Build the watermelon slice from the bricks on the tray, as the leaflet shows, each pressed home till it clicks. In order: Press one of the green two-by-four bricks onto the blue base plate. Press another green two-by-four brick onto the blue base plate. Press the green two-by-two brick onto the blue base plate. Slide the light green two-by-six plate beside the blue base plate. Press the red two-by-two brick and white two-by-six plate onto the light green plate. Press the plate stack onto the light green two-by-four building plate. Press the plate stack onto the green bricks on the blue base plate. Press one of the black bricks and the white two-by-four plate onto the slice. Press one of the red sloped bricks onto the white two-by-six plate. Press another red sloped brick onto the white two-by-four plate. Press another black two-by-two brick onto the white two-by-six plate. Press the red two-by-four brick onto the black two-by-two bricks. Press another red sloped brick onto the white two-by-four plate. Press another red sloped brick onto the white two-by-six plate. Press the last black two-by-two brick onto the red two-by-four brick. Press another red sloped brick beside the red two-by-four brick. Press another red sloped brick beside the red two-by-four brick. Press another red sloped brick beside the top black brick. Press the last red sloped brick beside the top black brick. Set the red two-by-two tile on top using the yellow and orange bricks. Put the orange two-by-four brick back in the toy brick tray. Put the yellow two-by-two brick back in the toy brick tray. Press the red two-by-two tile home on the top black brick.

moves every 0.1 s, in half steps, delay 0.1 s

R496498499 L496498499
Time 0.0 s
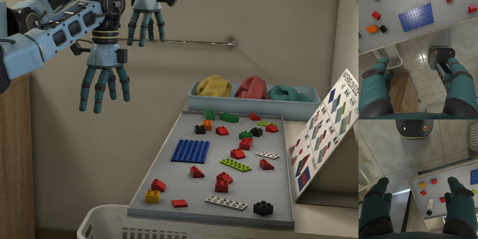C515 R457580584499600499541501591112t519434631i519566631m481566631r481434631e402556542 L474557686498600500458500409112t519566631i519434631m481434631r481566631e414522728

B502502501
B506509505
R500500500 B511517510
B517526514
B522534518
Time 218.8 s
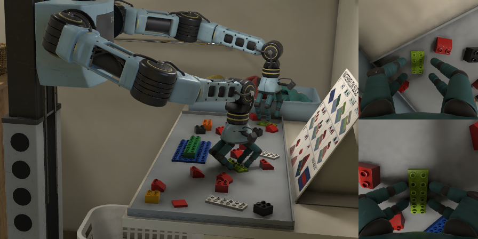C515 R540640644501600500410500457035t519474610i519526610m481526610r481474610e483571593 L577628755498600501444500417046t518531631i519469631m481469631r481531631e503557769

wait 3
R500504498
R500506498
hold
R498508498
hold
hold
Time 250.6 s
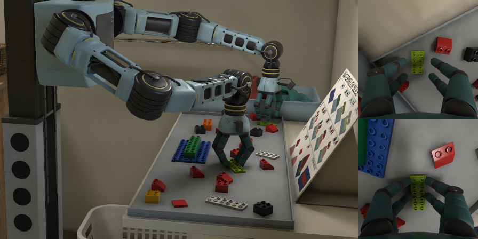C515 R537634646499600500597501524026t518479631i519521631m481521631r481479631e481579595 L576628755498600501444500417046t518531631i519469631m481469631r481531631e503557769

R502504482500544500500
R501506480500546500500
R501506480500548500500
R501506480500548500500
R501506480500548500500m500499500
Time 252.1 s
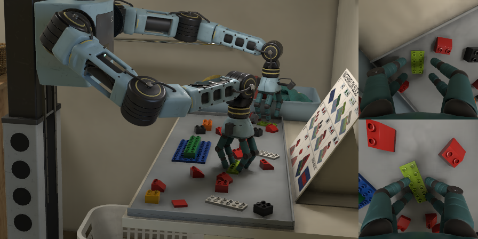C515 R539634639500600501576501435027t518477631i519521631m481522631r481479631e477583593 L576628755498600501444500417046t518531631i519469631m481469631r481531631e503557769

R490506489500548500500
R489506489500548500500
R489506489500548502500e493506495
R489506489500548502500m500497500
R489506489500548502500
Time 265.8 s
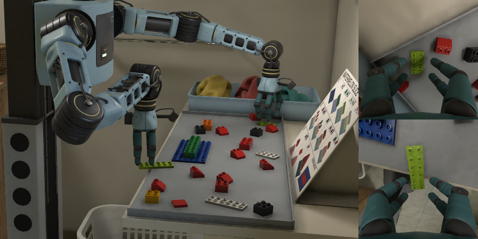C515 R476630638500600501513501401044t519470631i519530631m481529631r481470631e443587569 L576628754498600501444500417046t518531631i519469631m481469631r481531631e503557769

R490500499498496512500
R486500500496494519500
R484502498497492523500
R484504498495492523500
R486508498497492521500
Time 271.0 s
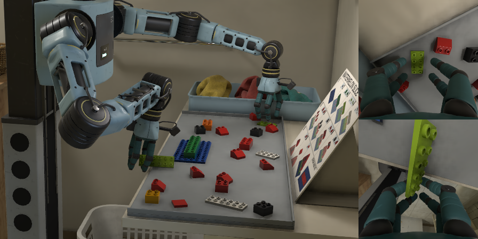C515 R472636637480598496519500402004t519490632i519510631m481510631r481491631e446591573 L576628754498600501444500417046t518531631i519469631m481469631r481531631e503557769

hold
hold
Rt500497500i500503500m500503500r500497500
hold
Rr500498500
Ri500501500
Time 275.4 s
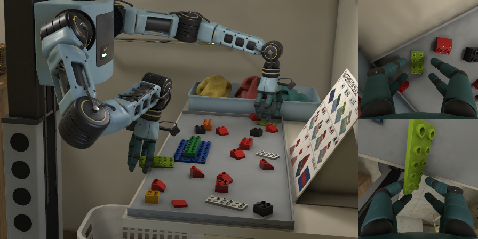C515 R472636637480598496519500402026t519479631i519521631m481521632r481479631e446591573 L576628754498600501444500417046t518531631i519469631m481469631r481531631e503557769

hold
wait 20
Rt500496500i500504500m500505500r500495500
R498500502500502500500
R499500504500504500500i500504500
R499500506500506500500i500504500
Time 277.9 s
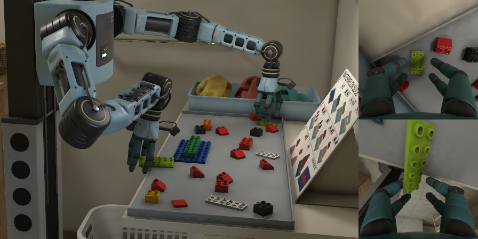C515 R472636637480598496519500402031t519476632i519523631m481525632r481476631e446591573 L576628754498600501444500417046t518531631i519469631m481469631r481531631e503557769

R499498506500510500500
R499498508500512500500i500503500
R499498510500512500500
R500500512500512498500i500500499
Ri500499500
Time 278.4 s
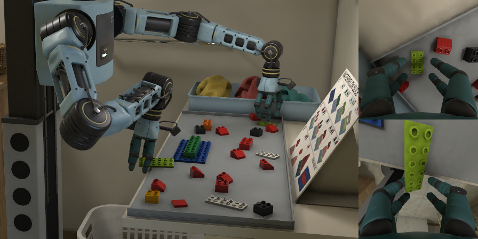C515 R473636639479598498512500401036t519475632i519527631m481526632r481474631e447592574 L576628754498600501444500417046t518531631i519469631m481469631r481531631e503557769

R499500504500506500500
hold
hold
hold
R499500504500504500500t500495500i500504500m500504500r500496500
R499500508500508500500
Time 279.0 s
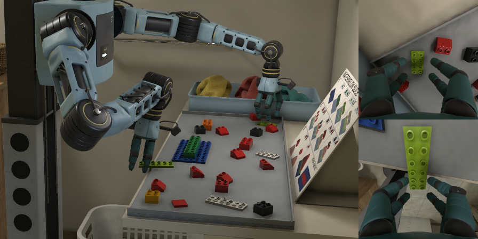C515 R473636640479598498508500400035t519475632i519526631m481526632r481474631e447593575 L576628754498600501444500417046t518531631i519469631m481469631r481531631e503557769

R497500510500512498500i500504500
R497498510500512498500
R497498510500512500500
R499500508500510500500r500499500
R499500506
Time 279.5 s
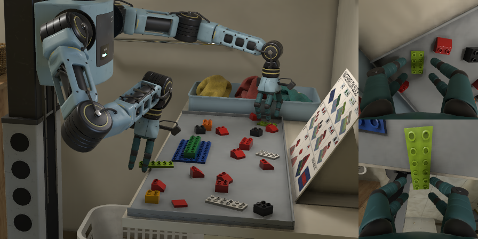C515 R473636642480598500501500400043t519470632i519530631m481529632r481471631e447594576 L576628754498600501444500417046t518531631i519469631m481469631r481531631e503557769

R499500504502504500500
hold
hold
hold
hold
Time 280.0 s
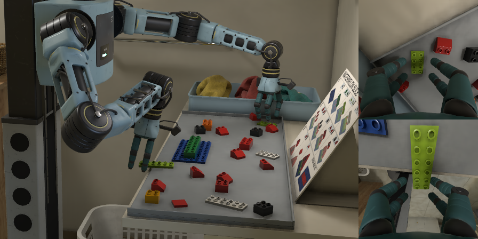C515 R473636643479598501498501400044t519470632i519530631m481530632r481470631e447595576 L576628754498600501444500417046t518531631i519469631m481469631r481531631e503557769

hold
R499498496500502500500
R499498494500504500500
R501498492
R501498492
R501496494
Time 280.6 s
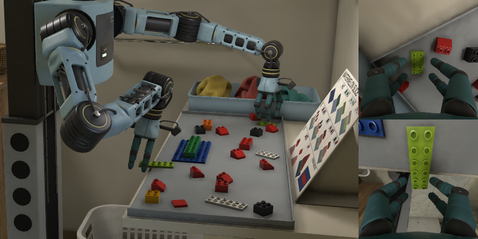C515 R473636642479598502496501400044t519470632i519530631m481530632r481470631e446594576 L576628754498600501444500417046t518531631i519469631m481469631r481531631e503557769

R499494496
hold
hold
hold
Rt500506500i500495500m500494500r500505500
hold
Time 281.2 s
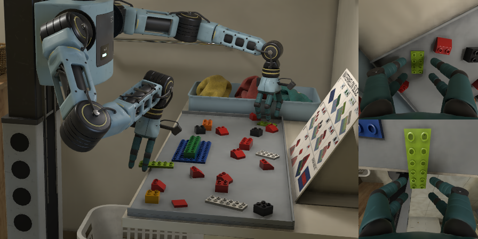C515 R473635642479598502496501400043t519470632i519530631m481530632r481470631e446594575 L576628754498600501444500417046t518531631i519469631m481469631r481531631e503557769

Ri500495500r500505500
Rt500506500i500495500m500494500r500506500
Ri500495500r500505500
Rt500504499i500495499m500494498r500505499
Rt500501500i500497500m500499500r500502500
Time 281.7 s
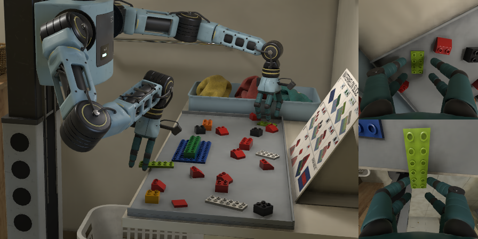C515 R473635642479598502496501400029t519478632i519523631m481521632r481478631e446594575 L576628754498600501444500417046t518531631i519469631m481469631r481531631e503557769

Rt500504499i500495499m500495499r500505499
Rt500505499i500494499m500495499r500506499
hold
Rt500502499m500498499r500502499
Rt500499500i500499500m500501500
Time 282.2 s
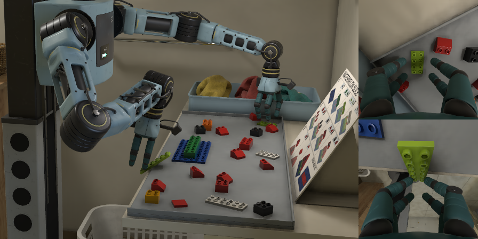C515 R473635642479598502496501400019t519483631i519518630m481516630r481484630e446594575 L576628754498600501444500417046t518531631i519469631m481469631r481531631e503557769

Rm500502500r500498500
Rm500503501
Rt500497501i500503501m500504501r500496501
hold
Rr500497501
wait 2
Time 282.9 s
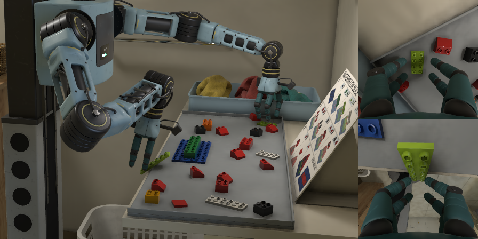C515 R473635642479598502496501400024t519479631i519520631m481520631r481480631e446594575 L576628754498600501444500417046t518531631i519469631m481469631r481531631e503557769

Rm500501500
hold
hold
hold
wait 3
R498498500
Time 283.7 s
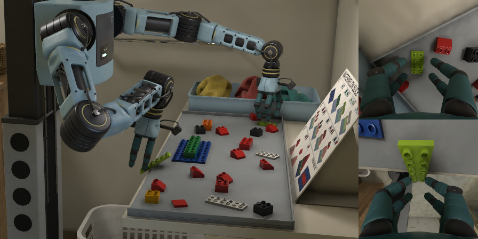C515 R473635642479598502496501400025t519479631i519520631m481521631r481480631e446594575 L576628754498600501444500417046t518531631i519469631m481469631r481531631e503557769

R500496500
R500494500e508494499
R500494500
R500494500
R502494500
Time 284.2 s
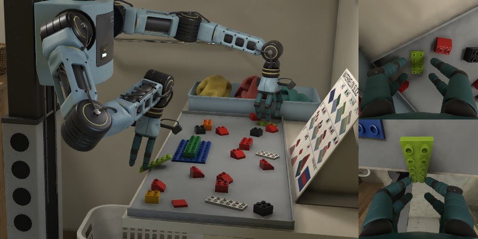C515 R474634642479598502496501400025t519479631i519520631m481521631r481480631e447593575 L576628754498600501444500417046t518531631i519469631m481469631r481531631e503557769

R502494500
R502494500
R500494500
R500492500
R500492500
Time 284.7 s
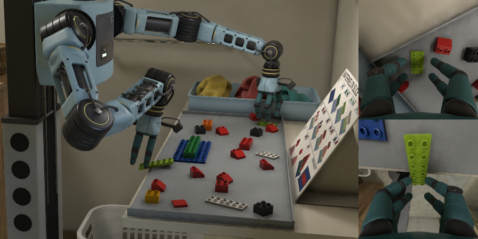C515 R474633642479598502496501400025t519479631i519520631m481521631r481480631e448593575 L576628754498600501444500417046t518531631i519469631m481469631r481531631e503557769

R502492500
hold
hold
hold
hold
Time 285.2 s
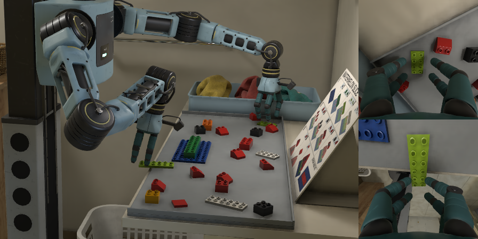C515 R475632642479598502496501400025t519479631i519520631m481521631r481480631e448593576 L576628754498600501444500417046t518531631i519469631m481469631r481531631e503557769

hold
R498498498t500494500i500506500m500506500r500494500
R498496498
hold
R498500500r500497500
R496508501
R492516499
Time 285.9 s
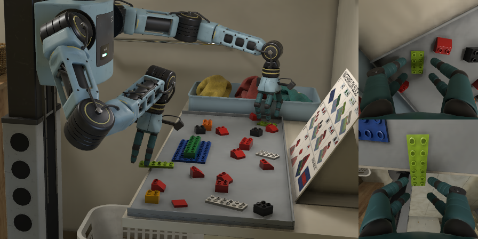C515 R475632642479598502496501400037t519473631i519526631m481526631r481474631e448593575 L576628754498600501444500417046t518531631i519469631m481469631r481531631e503557769

R492520499
R492520497
R494514499
hold
hold
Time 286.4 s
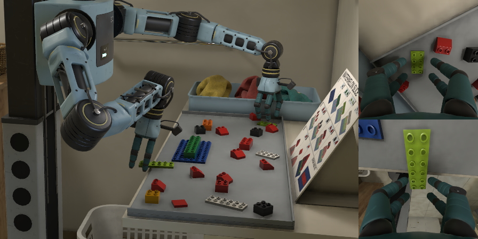C515 R474636641479598502496501400037t519473631i519526631m481526631r481474631e447593575 L576628754498600501444500417046t518531631i519469631m481469631r481531631e503557769

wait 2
Rt500503499i500496499m500497499r500503499
Rr500504499
Ri500497500m500498500r500502500
Rt500502500i500497500m500498500r500502500
Rt500501500i500499500
Rt500501500i500497500m500498500r500502500
Rt500501500r500502500
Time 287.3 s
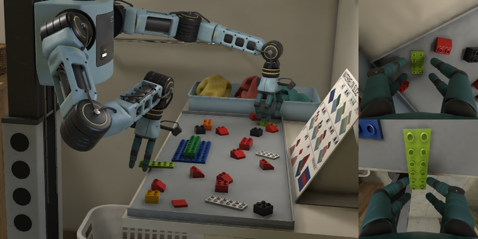C515 R473636642479598502496501400030t519476631i519523631m481524630r481477631e447593575 L576628754498600501444500417046t518531631i519469631m481469631r481531631e503557769

Rm500498500r500502500
hold
Rt500502500i500498499m500498500r500502500
hold
hold
